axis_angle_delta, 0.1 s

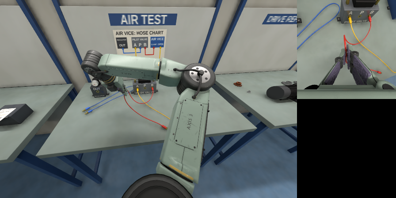R 681 252 165, 50 -14 -86, 10 -97 21, 3. Base. Head 11 40. Camera 239 17 512, 75 15 -64, 20 -98 0

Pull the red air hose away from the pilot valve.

position: -1.4 2.7 -3.3; rotation: 0.25 0.94 -0.22 2.3; gripper: 0.0
base: 0.0 0.0 0.0
head: 0.1 0.0
